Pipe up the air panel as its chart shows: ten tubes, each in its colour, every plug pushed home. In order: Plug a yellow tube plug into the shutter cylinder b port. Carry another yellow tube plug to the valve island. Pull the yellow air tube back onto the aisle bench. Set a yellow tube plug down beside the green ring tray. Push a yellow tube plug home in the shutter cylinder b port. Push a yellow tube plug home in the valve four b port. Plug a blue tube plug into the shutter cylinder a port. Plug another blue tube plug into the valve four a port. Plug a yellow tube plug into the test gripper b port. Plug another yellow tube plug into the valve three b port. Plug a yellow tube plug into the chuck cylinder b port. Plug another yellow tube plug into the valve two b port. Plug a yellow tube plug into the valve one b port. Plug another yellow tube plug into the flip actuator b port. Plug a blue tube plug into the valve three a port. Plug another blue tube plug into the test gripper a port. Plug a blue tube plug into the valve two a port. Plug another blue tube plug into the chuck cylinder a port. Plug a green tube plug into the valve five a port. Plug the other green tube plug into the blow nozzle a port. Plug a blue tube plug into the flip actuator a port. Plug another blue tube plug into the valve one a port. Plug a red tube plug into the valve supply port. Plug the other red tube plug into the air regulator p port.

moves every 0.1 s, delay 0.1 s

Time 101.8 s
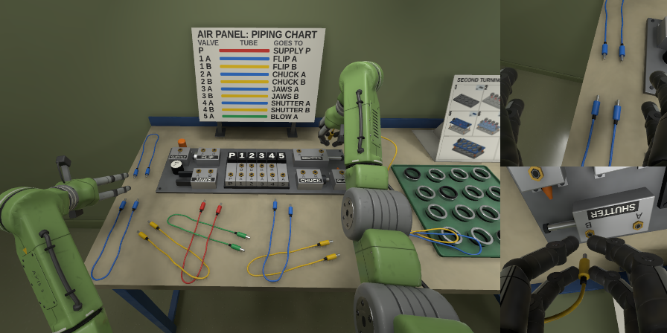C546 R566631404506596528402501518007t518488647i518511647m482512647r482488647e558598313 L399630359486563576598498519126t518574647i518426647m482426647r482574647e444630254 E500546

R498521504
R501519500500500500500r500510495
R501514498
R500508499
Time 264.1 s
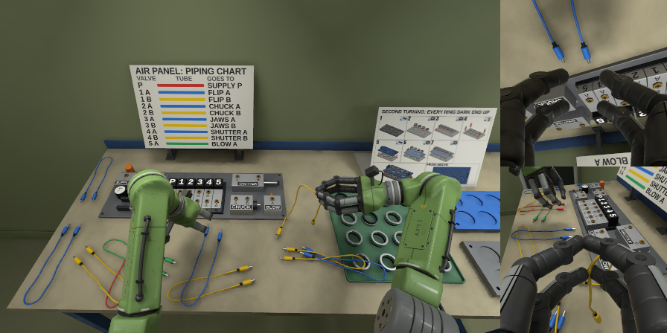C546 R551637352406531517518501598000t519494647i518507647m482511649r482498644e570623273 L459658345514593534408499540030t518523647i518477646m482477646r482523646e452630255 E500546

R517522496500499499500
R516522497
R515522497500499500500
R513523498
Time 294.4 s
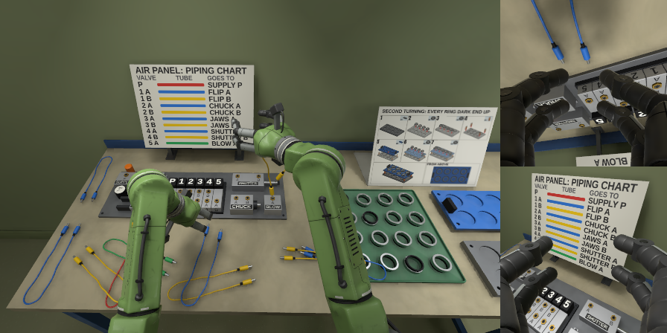C546 R501596380448519583585501553060t519462647i518538647m482538647r482462647e548617258 L459657345513593534408499540030t518523647i518477646m482477646r482523646e452630255 E500546

hold
hold
hold
hold
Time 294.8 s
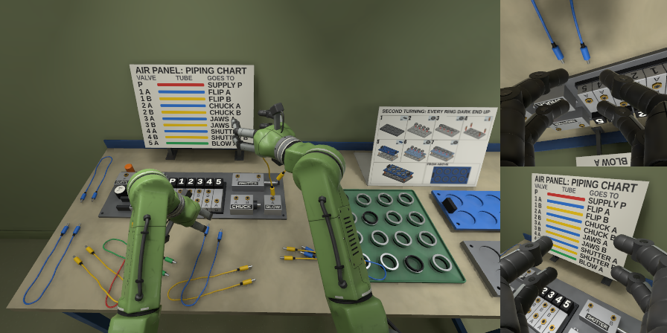C546 R501596380448519583585501553060t519462647i518538647m482538646r482462647e548617258 L459657345513593534408499540030t518523647i518477646m482477646r482523646e452630255 E500546

hold
hold
hold
hold
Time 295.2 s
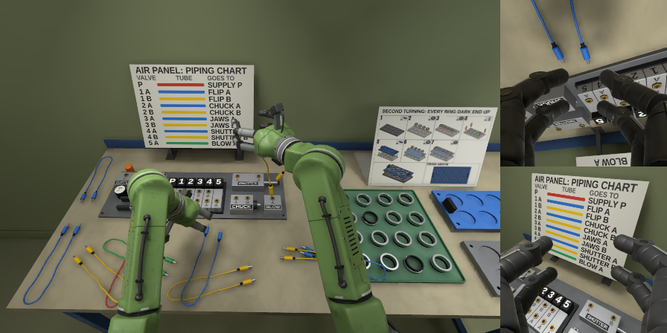C546 R501596380448519583585501553060t519462647i518538647m482538646r482462647e548617258 L459657345513593534408499540030t518523647i518477646m482477646r482523646e452630255 E500546

Rm500501500
hold
hold
hold
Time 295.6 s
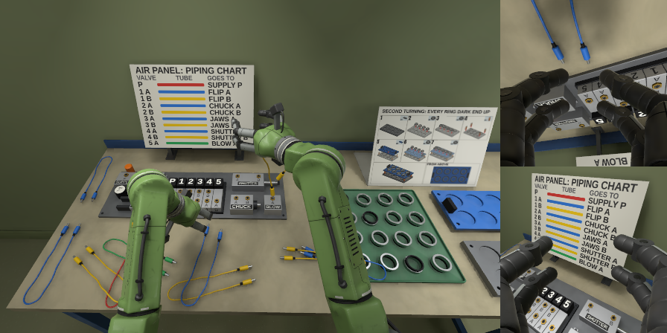C546 R501596380448519583585501553060t519462647i518538647m482538646r482462647e548617258 L459657345513593534408499540030t518523647i518477646m482477646r482523646e452630255 E500546

hold
hold
hold
hold
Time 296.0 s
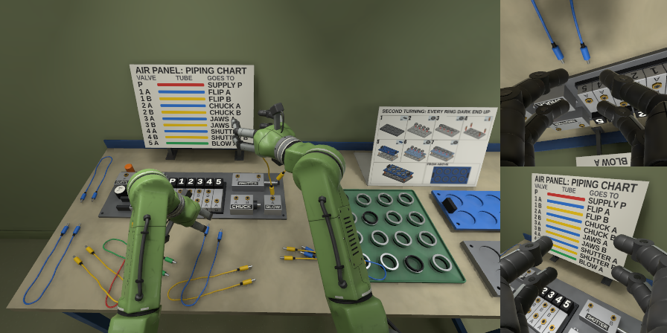C546 R501596380448519583585501553060t519462647i518538647m482538646r482462647e548617258 L459657345513593534408499540030t518523647i518477646m482477646r482523646e452630255 E500546

Rm500500501
hold
hold
Rm500499500
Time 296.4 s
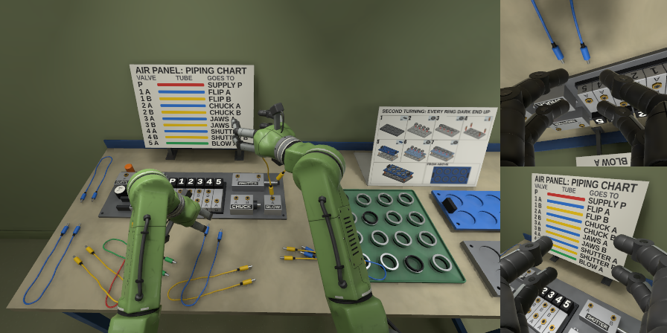C546 R501596380448519583585501553060t519462647i518538647m482539647r482462647e548617258 L459657345513593534408499540030t518523647i518477646m482477646r482523646e452630255 E500546

hold
hold
hold
hold
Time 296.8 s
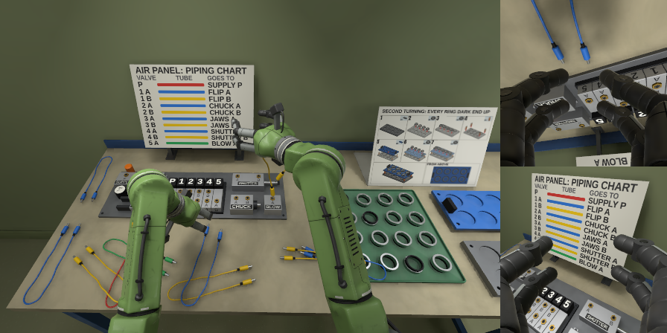C546 R501596380448519583585501553060t519462647i518538647m482538647r482462647e548617258 L459657345513593534408499540030t518523647i518477646m482477646r482523646e452630255 E500546

Rm500500499
hold
hold
hold
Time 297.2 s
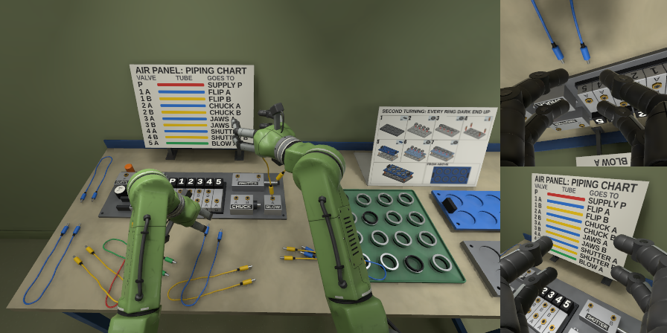C546 R501596380448519583585501553060t519462647i518538647m482538646r482462647e548617258 L459657345513593534408499540030t518523647i518477646m482477646r482523646e452630255 E500546

L506499501501503499500
L513499504501505497500
L521499508501508495500
L527499511502511493500
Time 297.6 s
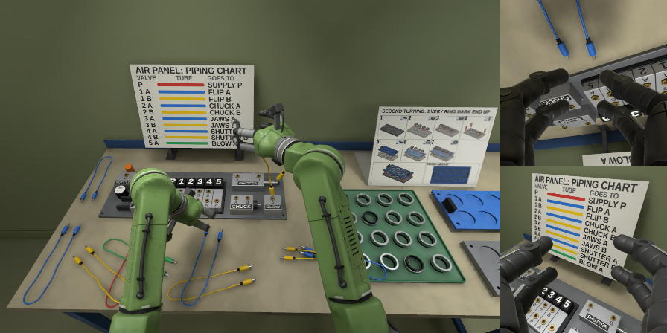C546 R501596380448519583585501553060t519462647i518538647m482538646r482462647e548617258 L464657348519592533411502546030t518523647i518477646m482477646r482523646e453630257 E500546

L530499511502512492500
Rm500500501 L530499511501512492500
L529498512500512492500
L529499511499512492500
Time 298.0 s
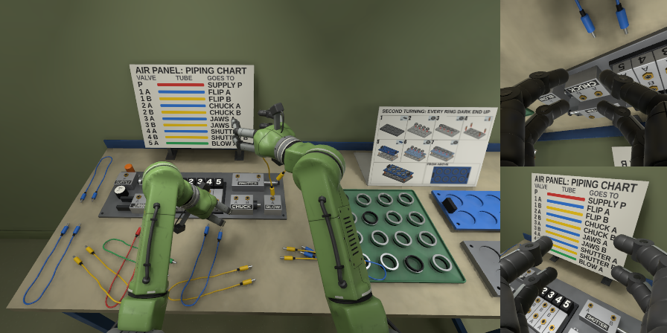C546 R501596380448519583585501553060t519462647i518538647m482538647r482462647e548617257 L475658353533589530420509559030t518523647i518477646m482477646r482523646e453630262 E500546

L529499511498511492500
L529499511497511493500
L528499511497512493500
L528499511497512493500
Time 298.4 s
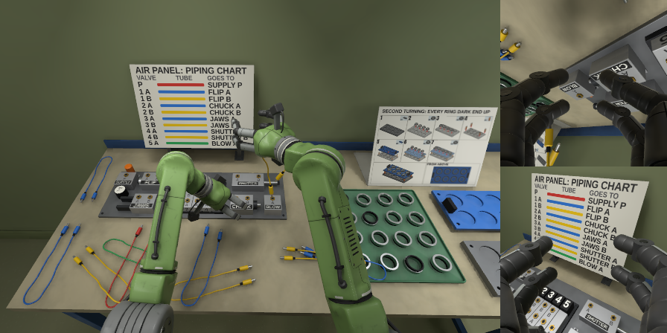C546 R501596380448519583585501553060t519462647i518538647m482538647r482462647e548617257 L488658358546586520432520571030t518523647i518477646m482477646r482523646e455627271 E500546

L527500511496511493500
L524499511495510494500
Rm500500499 L519499508496508496500
L514498505498506497500
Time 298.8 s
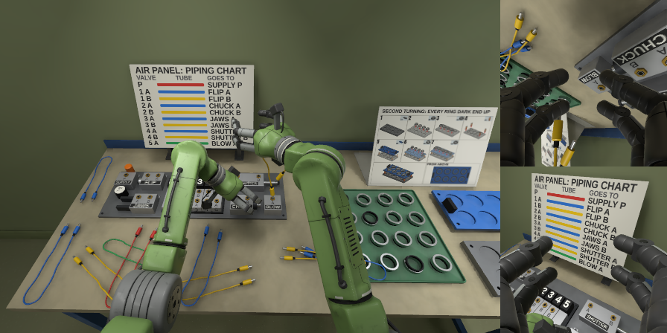C546 R501596380448519583585501553060t519462647i518538647m482538647r482462647e548617257 L499658363556583506447530579030t518523647i518477646m482477646r482523646e457623283 E500546

L508499502499503498500
hold
hold
hold
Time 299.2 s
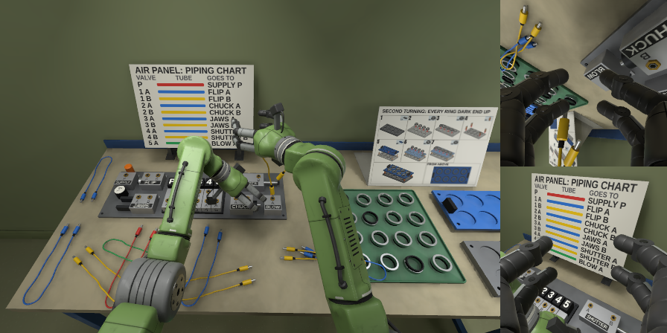C546 R501596379448519583585501553060t519462647i518538647m482538646r482462647e548617257 L502658364558581502451533581030t518523647i518477646m482477646r482523646e458621287 E500546

hold
L500499499
hold
hold
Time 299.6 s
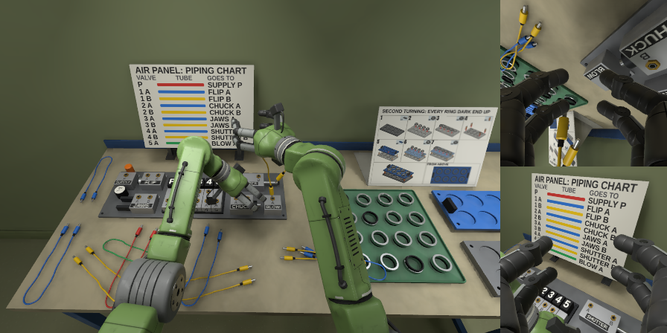C546 R501596379448519583585501553060t519462647i518538647m482538646r482462647e548617257 L502658364558581503450533580030t518523647i518477646m482477646r482523646e458621287 E500546

Rm500500501
hold
hold
hold
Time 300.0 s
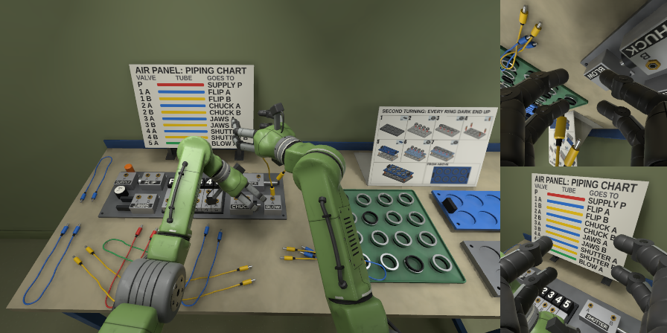C546 R501596379448519583585501553060t519462647i518538647m482538647r482462647e548617257 L502658364558581503450533580030t518523647i518477646m482477646r482523646e458621287 E500546

hold
hold
hold
hold
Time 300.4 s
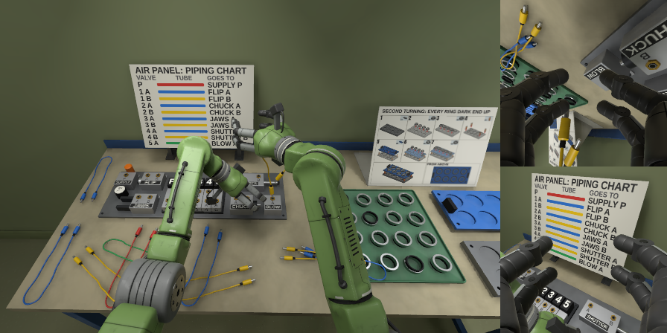C546 R501596379448519583585501553060t519462647i518538647m482538647r482462647e548617257 L502658364558581503450533580030t518523647i518477646m482477646r482523646e458621287 E500546

Rm500500499
hold
Rm500501499
Rm500501500
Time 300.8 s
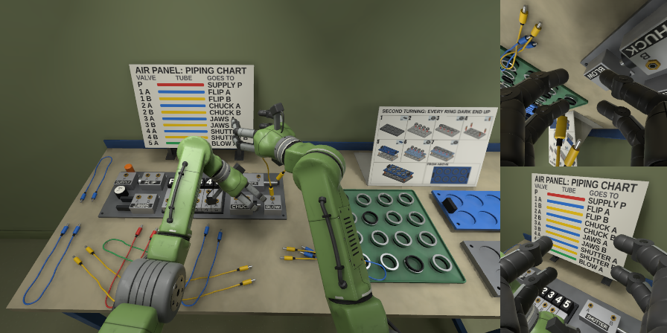C546 R501596379448519583585501553060t519462647i518538647m482538646r482462647e548617257 L502658364558581503450533580030t518523647i518477646m482477646r482523646e458621287 E500546

hold
hold
hold
hold
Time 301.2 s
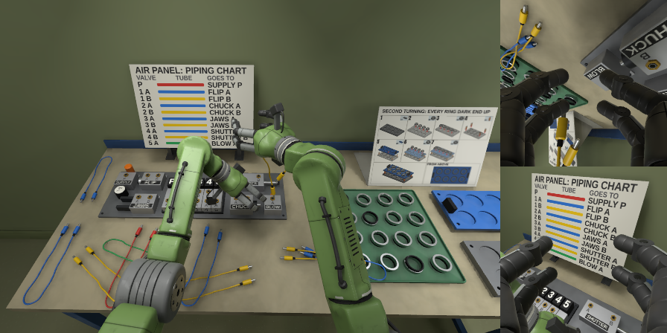C546 R501596379448519583585501553060t519462647i518538647m482539646r482462647e548617257 L502658364558581503450533580030t518523647i518477646m482477646r482523646e458621287 E500546

hold
hold
Rm500499500
hold
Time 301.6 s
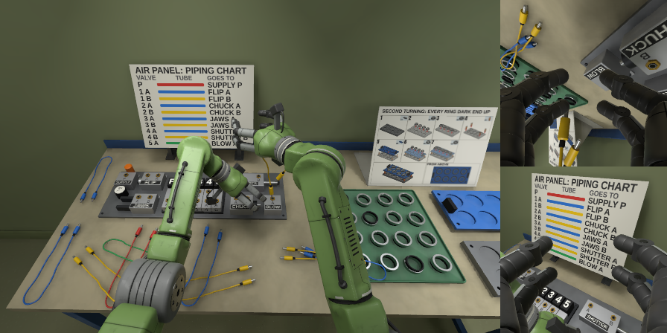C546 R501596379448519583585501553060t519462647i518538647m482539646r482462647e548617257 L502658364558581503450533580030t518523647i518477646m482477646r482523646e458621287 E500546

hold
hold
hold
hold
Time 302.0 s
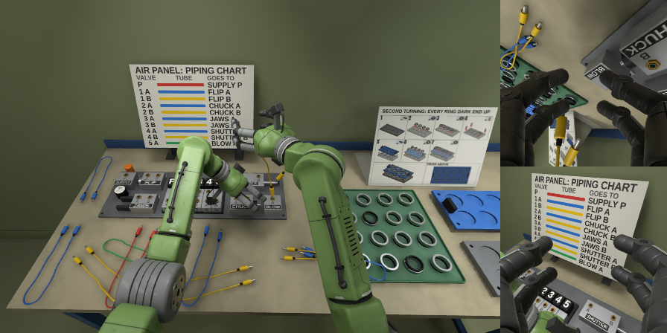C546 R501596379448519583585501553060t519462647i518538647m482538646r482462647e548617257 L502658364558581503450533580030t518523647i518477646m482477646r482523646e458621287 E500546

Rm500500501
hold
hold
hold
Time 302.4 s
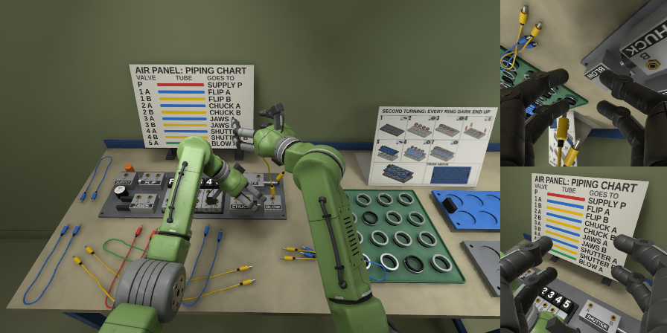C546 R501596379448519583585501553060t519462647i518538647m482538647r482462647e548617257 L502658364558581503450533580030t518523647i518477646m482477646r482523646e458621287 E500546

hold
hold
Rm500499499
hold
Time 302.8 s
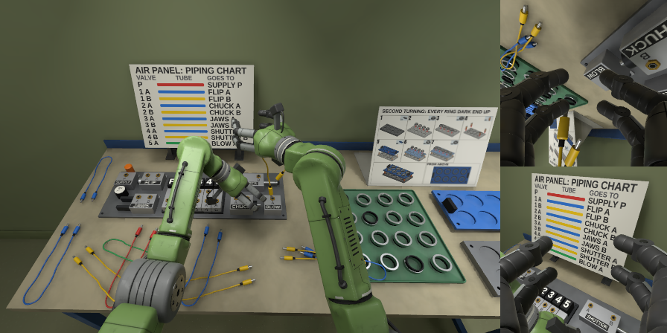C546 R501596379448519583585501553060t519462647i518538647m482538647r482462647e548617257 L502658364558581503450533580030t518523647i518477646m482477646r482523646e458621287 E500546

hold
hold
Rm500501500
hold
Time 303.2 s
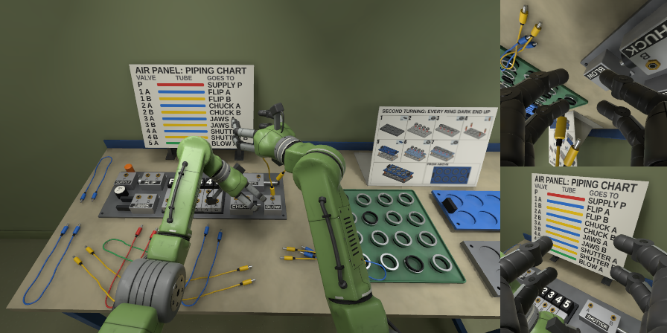C546 R501596379448519583585501553060t519462647i518538647m482537646r482462647e548617257 L502658364558581503450533580030t518523647i518477646m482477646r482523646e458621287 E500546

hold
Rm500501500
hold
hold
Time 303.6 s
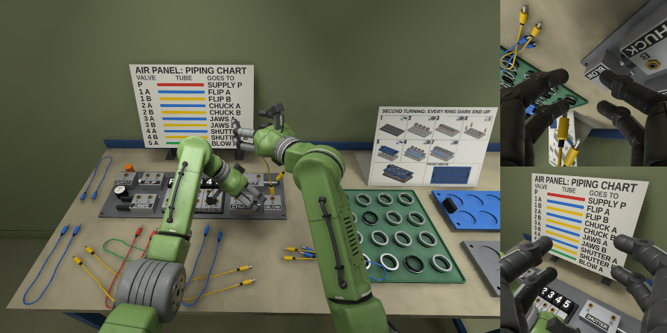C546 R501596379448519583585501553060t519462647i518538647m482538646r482462647e548617257 L502658364558581503450533580030t518523647i518477646m482477646r482523646e458621287 E500546

hold
hold
hold
hold
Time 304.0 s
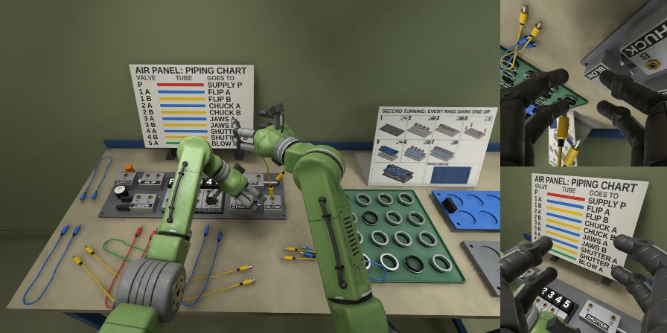C546 R501596379448519583585501553060t519462647i518538647m482538646r482462647e548617257 L502658364558581503450533580030t518523647i518477646m482477646r482523646e458621287 E500546

hold
hold
hold
hold
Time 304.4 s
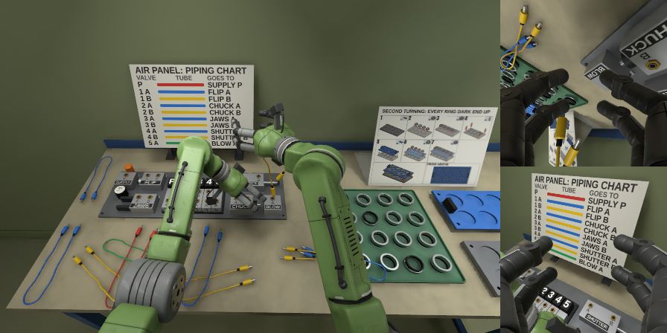C546 R501596379448519583585501553060t519462647i518538647m482538646r482462647e548617257 L502658364558581503450533580030t518523647i518477646m482477646r482523646e458621287 E500546

hold
hold
Rm500501501
hold
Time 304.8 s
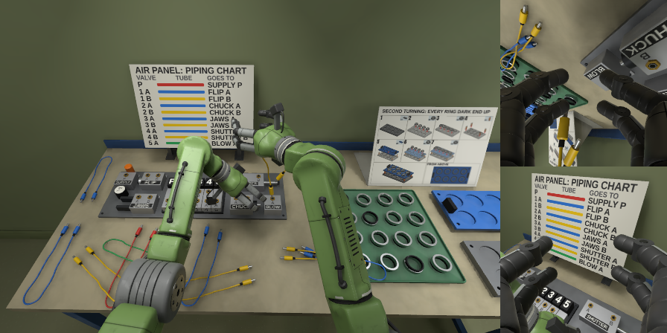C546 R501596379448519583585501553060t519462647i518538647m482538646r482462647e548617257 L502658364558581503450533580030t518523647i518477646m482477646r482523646e458621287 E500546

hold
hold
Rm500499500
hold
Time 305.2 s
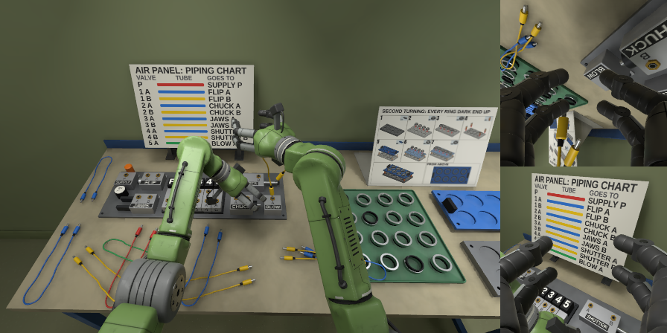C546 R501596379448519583585501553060t519462647i518538647m482539647r482462647e548617257 L502658364558581503450533580030t518523647i518477646m482477646r482523646e458621287 E500546

Rm500499499
hold
hold
hold
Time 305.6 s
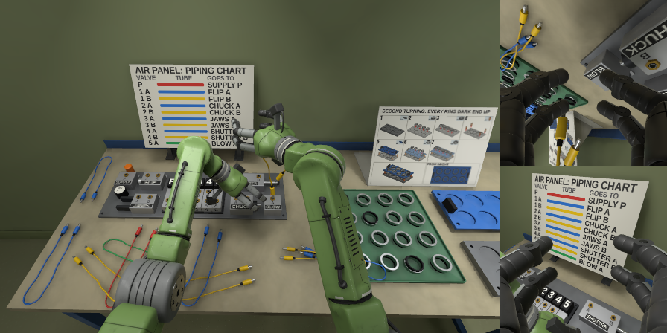C546 R501596379448519583585501553060t519462647i518538647m482538646r482462647e548617257 L502658364558581503450533580030t518523647i518477646m482477646r482523646e458621287 E500546

hold
hold
hold
hold
